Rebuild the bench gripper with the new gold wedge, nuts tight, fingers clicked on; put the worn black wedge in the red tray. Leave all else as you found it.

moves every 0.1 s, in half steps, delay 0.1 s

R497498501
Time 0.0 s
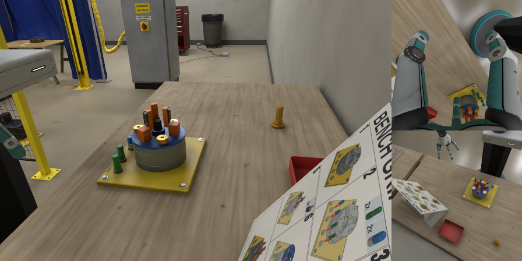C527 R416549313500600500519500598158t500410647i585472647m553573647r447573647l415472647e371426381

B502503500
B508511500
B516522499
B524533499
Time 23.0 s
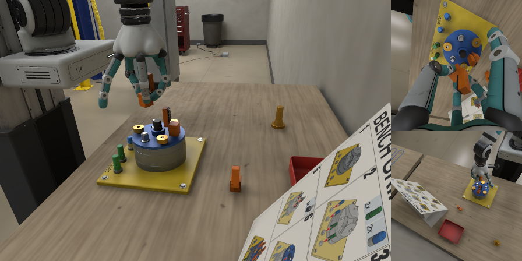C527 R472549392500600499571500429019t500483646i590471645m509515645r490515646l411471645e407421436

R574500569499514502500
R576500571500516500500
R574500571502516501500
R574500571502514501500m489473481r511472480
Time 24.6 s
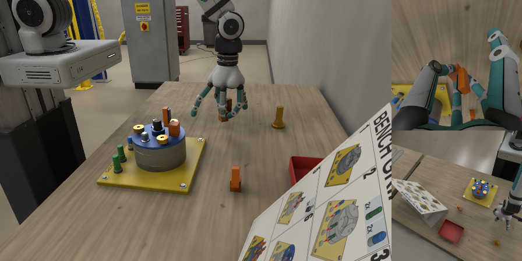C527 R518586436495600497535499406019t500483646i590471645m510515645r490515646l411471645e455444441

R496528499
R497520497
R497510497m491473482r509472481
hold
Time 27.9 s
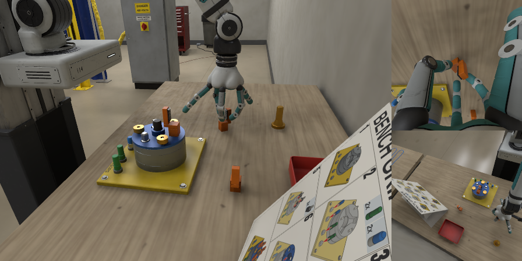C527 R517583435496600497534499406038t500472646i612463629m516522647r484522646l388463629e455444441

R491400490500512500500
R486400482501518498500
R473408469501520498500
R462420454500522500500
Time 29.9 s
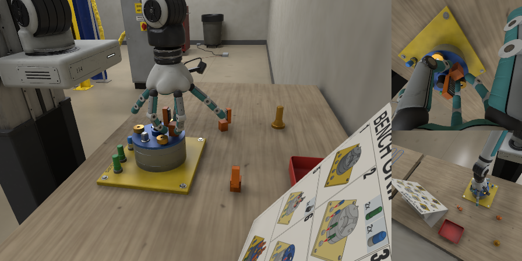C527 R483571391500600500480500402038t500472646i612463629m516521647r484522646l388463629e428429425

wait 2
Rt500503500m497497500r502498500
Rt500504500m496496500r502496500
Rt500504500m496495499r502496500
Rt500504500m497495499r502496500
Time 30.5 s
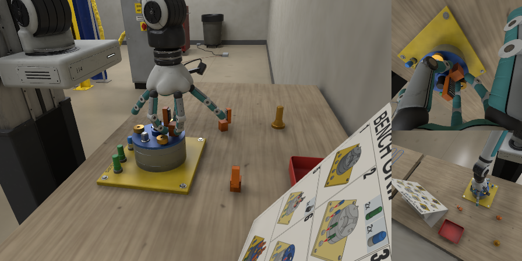C527 R483572391500600500480500402032t500475646i612463629m513519647r486520646l388463629e428430424

Rt500504500m497495500r503496500
Rt500504500m500499500
Rt500504500m500501500r503496500
Rt500501500m498498499r501499500
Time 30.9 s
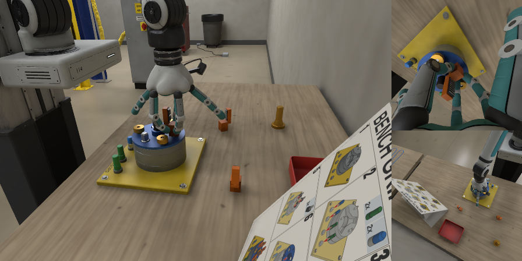C527 R483572391500600500480500402024t500480647i612463629m512516647r488516647l388463629e428429424

Rt500513493i497501503m491488493r507490494l503501503
Rt500525483i494502505m485479485r514481485l505502504
Rt500532475i494502505m482474479r518475478l506502505
Ri494502505r516476480l506502505
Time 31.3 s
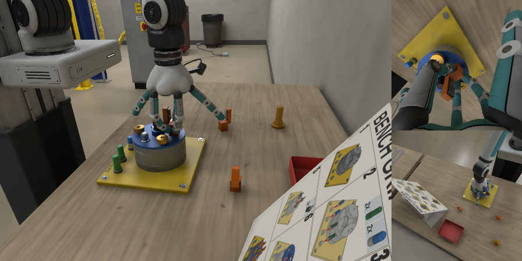C527 R483572391500600500480500402019t500482646i609464633m509514646r490515646l391464632e428430424

Ri494502505m485475480l506502505
Rt500530477i494502505l506502504
R498496499i494502504m486474480r514475480l506502504
R498494499i494502504l506502504
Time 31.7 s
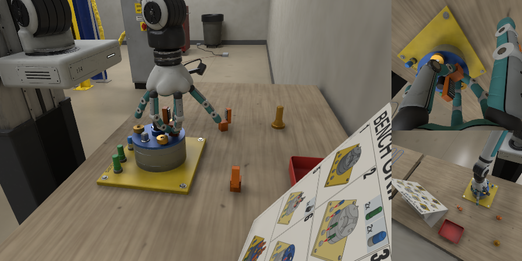C527 R483572391500600500480500402018t500482645i601467639m508515646r491515645l399467638e428430424

R498490499i494502504l506502504
R498488499i493502504l507502504
R498484499i495502503l507502504
R497486501m487474480l506502503
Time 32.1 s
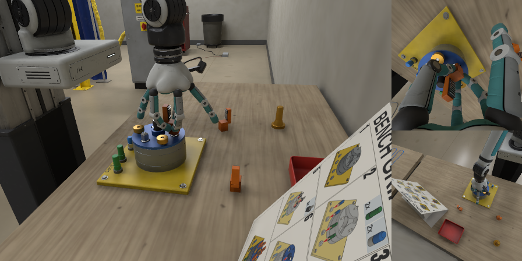C527 R483570391500600500480500402018t500482645i594469643m508515646r491514645l406469643e427429425

R498480499i497501501r513474480l505502502
R498470499
R497472501
R497486501i498501501m487473480
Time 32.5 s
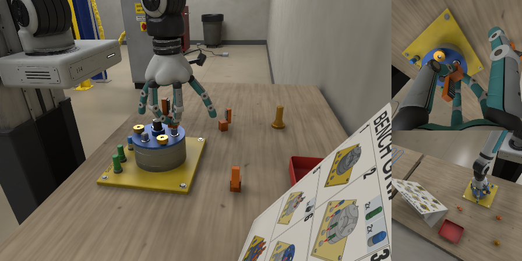C527 R483565391500600500480500402018t500482645i591470644m508515646r491514645l411471645e425428427

hold
hold
hold
R504476501
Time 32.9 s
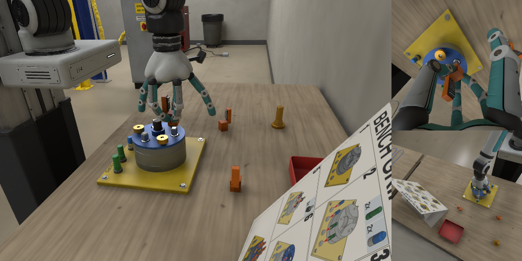C527 R483565391500600500480500402018t500482645i589471645m508514646r491514645l411471645e424427427

R516458504t500530478m488473480r512474480
R545466511
R577486516
R595496521
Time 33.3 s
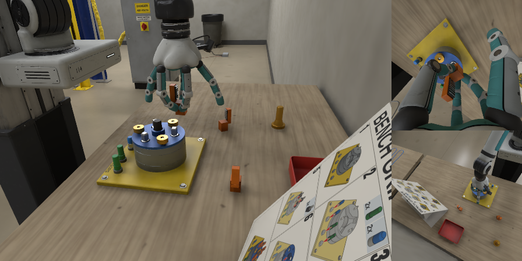C527 R490558393500600500480500402018t500482645i589471645m508514646r490514645l411471645e423426429

R597498520m489472480
R597498522
R594500523499500497500
R593508520r511474481
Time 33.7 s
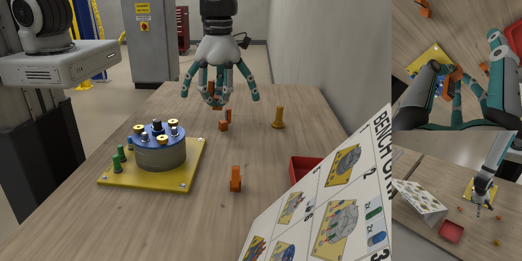C527 R512558398499600499480499402018t500482645i589471645m508514646r491514645l411471645e436432428

R591518520
R585534519
R575552516m490473481
R558570511499498497500
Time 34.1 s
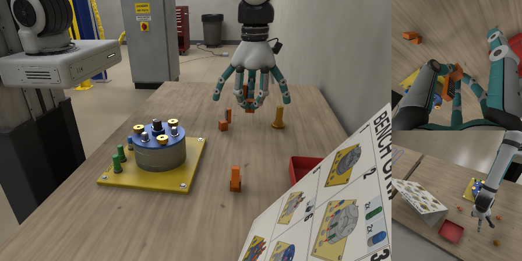C527 R533565402499600499479499402018t500482645i589471645m508514646r490514645l411471645e450442428

R540584509
R522586504
R508578501
R500560500t499530477m491472481r510473481
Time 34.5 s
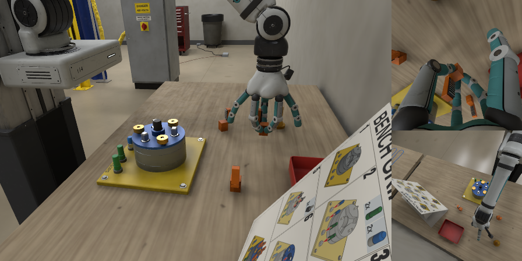C527 R541583404500600499480499402018t500482645i589471645m508514646r490514645l411471645e463456426

R498540499
R498526499
R498518499
R496510499
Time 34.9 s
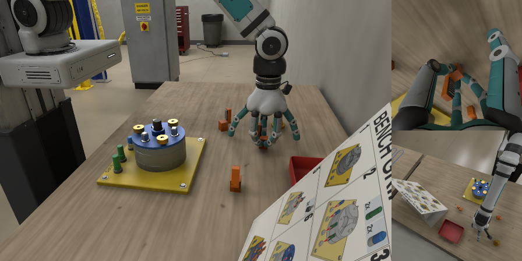C527 R541592404500600498480499402018t500481645i589471645m509513645r490513645l411471645e467462425

Rt499531477m491473482r509474482
hold
R498500499
Rt499525484m490482488r510482488
Rt500509495m498492496r502493496
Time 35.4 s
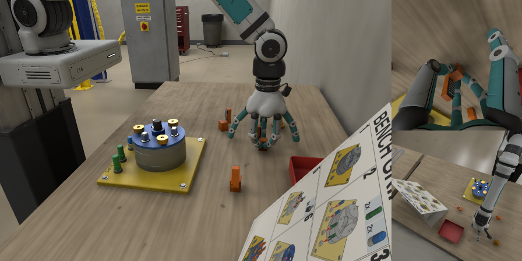C527 R541593404501600499480499402018t500481645i589471645m509513646r490513645l411471645e467462425

Rt500499500m501500500r499500500
Rm501500500
Rt500499500r500500499
Rm501500499r500500499
Rt500497500i504499498m503503500r497503500l496499498
Rt500494500i511496494m507507500r495506501l490497495
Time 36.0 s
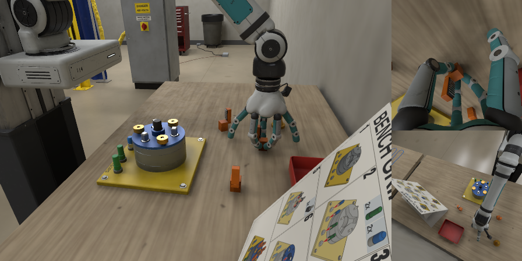C527 R541593404501600499480499402022t500478646i589471645m509515646r490515645l411471645e467462425

Rt500493500i513496492m508508500r494507501l483495490
Rt500496501i513496492m505505501r497504501
Rt500500501i512496491m502502501l490496493
Ri510497492m500500501l493497495
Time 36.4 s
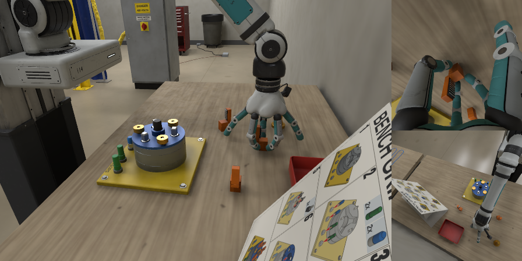C527 R541593404500600498480499402039t500472646i603467637m516523646r484522646l396467636e467462425

Rt500501500i507497494l494498495
Rl495498496
Ri502499498
R498492499i501500499
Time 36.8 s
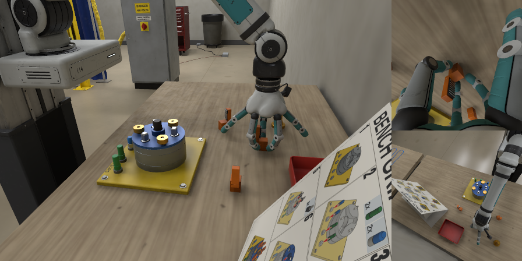C527 R541593404501600498480499402038t500473647i612463630m516522647r484522646l388464630e467462425

R498462499
R498430499502500501500
R496416499
R496420499502500501500
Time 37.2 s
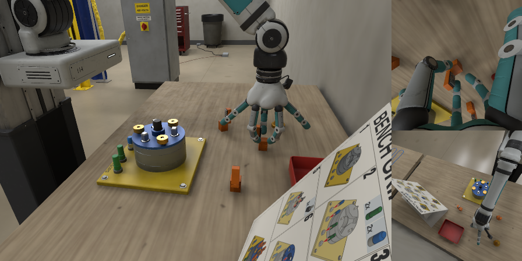C527 R541585404501600499480499402038t500473647i613463629m516522647r484522646l388463629e464458426

R498450499
hold
hold
hold
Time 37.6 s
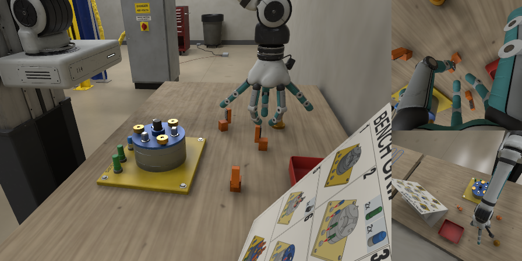C527 R541574404500600500480500402038t500473647i613463629m516522647r484522646l388463629e461453427

Rr499501500
Rt500491503i496501503m505507503r494508503l503502503
Rt500471506i488504510m517523506r483524506l512504509
Rt500451503i479507514m529540503r471540503l521507514
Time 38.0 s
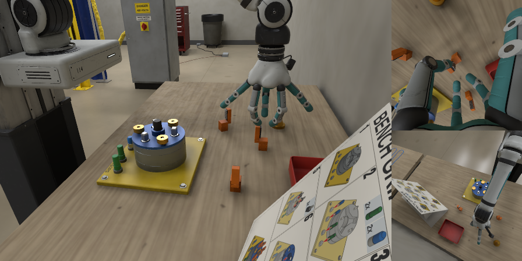C527 R541574404500600500480500402058t500462650i609465632m522530650r478530650l391465633e461453427

Rt500450497i477507514m531542497r469542497l523507513
Rm522530494r478530494l516505509
Rt500482495i491503504
hold
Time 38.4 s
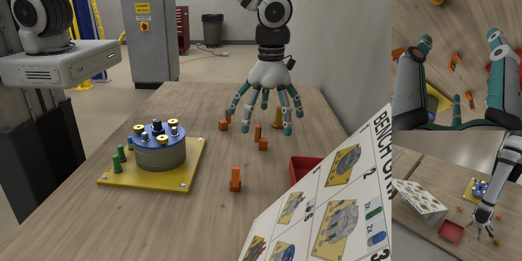C527 R541575404500600500480500402155t500415648i588471646m550569648r450569648l412471646e461453427

hold
Rt500499500
R496494499500502500500t500505500i498501500m499499499r501499500l502501500
R494476500500512500500t500509500i495502500m497496500r503496500l505502500
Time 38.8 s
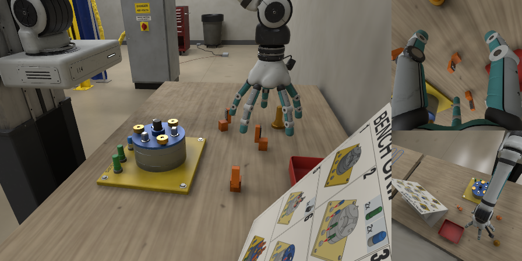C527 R541574404500600500480500402158t500410647i585472646m552572647r448572647l415472647e460453427

R490456498500524500500t500511500i492503500m495494500r505493500l508503500
R480450497500530500500t500510500i490503500m495493500r506492500l509503500
R469456497500530500500t500508500i490503500m494492500r506492500l510503500
R459468495502530501500t500506500i490503500m494492500r506492500l510503500
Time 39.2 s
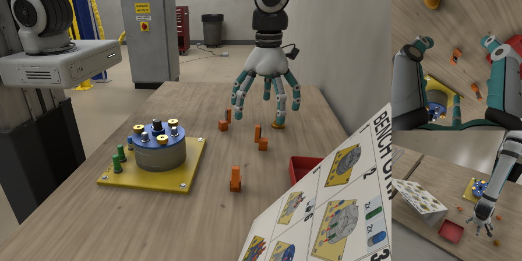C527 R538566404500600499463500407141t500423647i575476647m547565647r453564647l424475647e457448428

R451478494502530501500t500504500i490503500m494491500r506491500l510503500
R447486493500530500500t500505500i489504500m494491500r506491500l510503500
R446494495500530500500t500506500i489504500m494491500r506491500l510503500
R446498495500530500500t500507500i489504500m494491500r507491500l510503500
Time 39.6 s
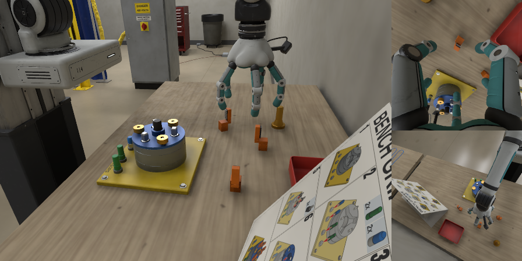C527 R528562403500600500442500419120t500429647i563480647m540554647r461554647l436479647e449441428

R445498494500530500500t500507500i489503500m493491500r507491500l510503500
R445498494499530502500t500508500i489503500m493491500r507491500l510504500
R445498494499530502500t500508500i489503500m493491500r507491500l511504500
R446498495500530500500t500509500i489504500m493491500r507491500l511504500
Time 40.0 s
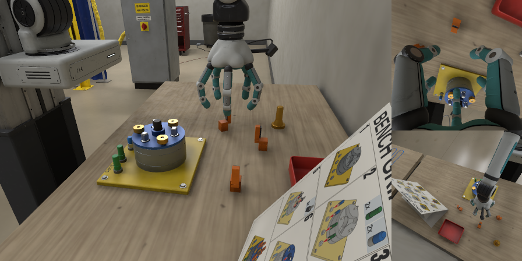C527 R516562402500600500424500434096t500439647i550484647m532544647r469543647l448483647e442436429

R446498495500530500500t500509500i489504500m493491500r507490500l511504500
R445498494500530500500t500509500i488504500m493490500r507490500l511504500
R445498494500530500500t500510500i488504500m493490500r507490500l512504500
R445498494502530501500t500511500i488504500m493490500r507490500l512503500
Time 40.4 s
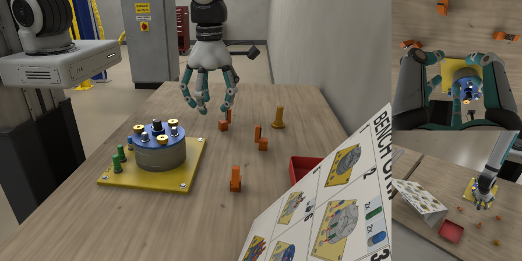C527 R504562401500600500411500454071t500450647i537488647m524533647r477532647l461488647e434431429

R446500495502528501500t500511500i489504500m493490500r507490500l512503500
R446500495499528502500t500511499i489504499m493490499r507490499l511503499
R446498495499530502500t500511499i489504499m493490499r507490499l511504499
R445498494500530500500t500511500i488503500m493490500r507490500l511504500
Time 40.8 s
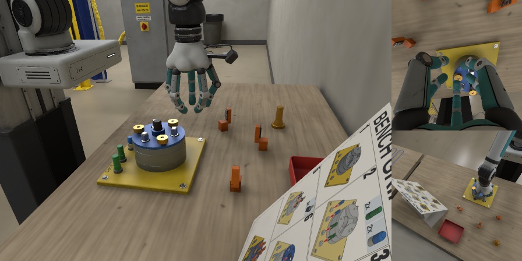C527 R492562399500600500403500475043t500463647i524493647m516521647r485521647l474491647e427428430

R445498494500530500500t500511500i495501500m494491500r503496500l511504500
R446498495500530500500t500511500i495501500m497496500r503496500l505502500
R446500495500530500500t500511500m497497499r503497499l505502499
R444500496499530502500t500507500i499501499m498498499r501498499
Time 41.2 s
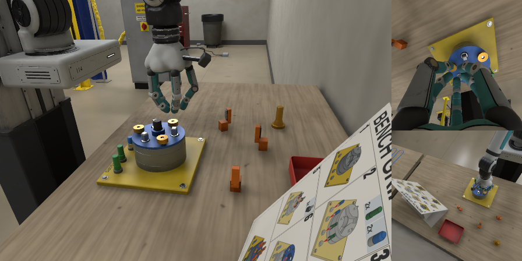C527 R479562398501600500400501502019t500479647i515495647m509513647r490513647l485495647e418424432

R445498494499530502500t500507496i486505493m491488493r509488493l515505493
R446498495500530500500t500501500i499500500m500499500r501499500l501500500
R446500495500530500500t500503501
R446504495500530500500t500507497i492504495m494492494r506492494l509504494
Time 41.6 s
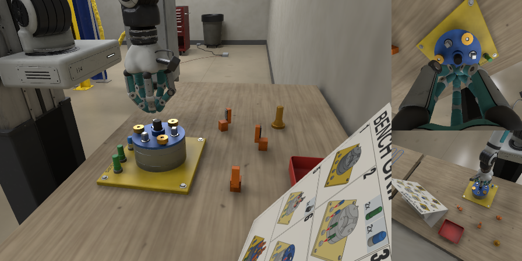C527 R467562397500600500403500525012t500484646i512495646m508510646r492511646l489496646e411422434

R451512494500528500500t500500501i502500501m501501501r499501501l498500501
R469530497499520502500t500499500i501500500m500501500r499501500l498500500
R487542499499510502500t500499502i504500502m502503502r498502502l496499502
R496530499i502500501
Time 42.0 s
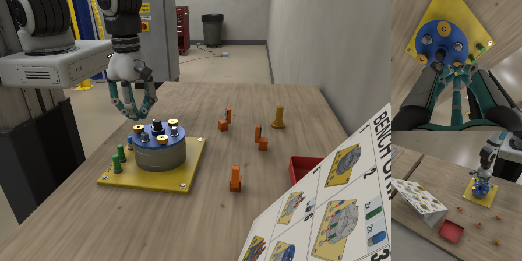C527 R460567396500600500408500540011t500485646i512495646m507510646r492511646l489496646e410422433

R498510499
Rt500501500
hold
hold
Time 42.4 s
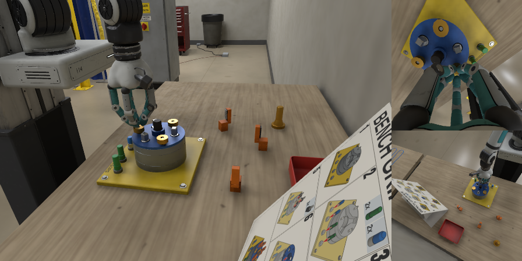C527 R460569396500600500408500540012t500486647i513496647m508511647r492511647l487495647e413423431

R499504497
R499510497
R500518500
R499522502500494500500
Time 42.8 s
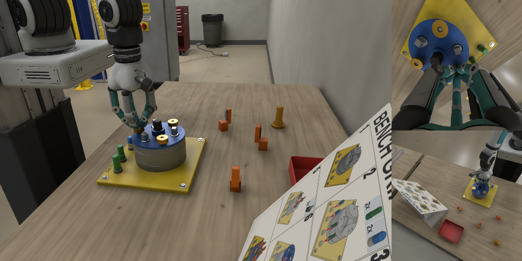C527 R460571396500600500408500540011t500486647i513496646m508511647r492511647l487495646e414424430

R497520501500458500500
R498518499500418500500l499500501
R498518499502400501500m500499499r499501501l498500501
R498518499502398501500r499502501
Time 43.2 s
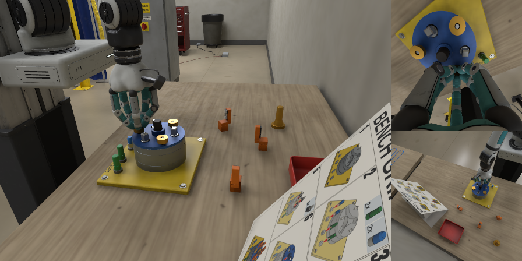C527 R460571396500600500401500490011t500486647i514496646m508512647r492510646l488495646e415424429

R498518499500398500500
R497518501500398500500
R497518501500398500500i500498502r500502502l498501502
R498518499500396500500
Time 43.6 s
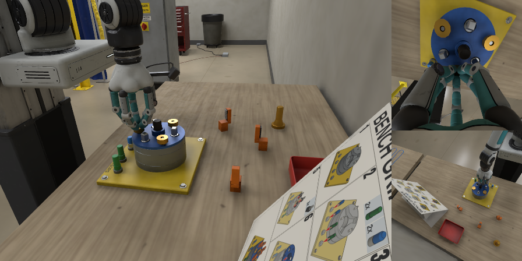C527 R460571396501600500436500423012t500486647i513497646m509512647r491510646l487495646e415424430

R498518499499396502500m499499499r500503502
R498518499501398503500
R498520499502398501500m499500500l497501502
R496520499500398500500m500500501r501504502
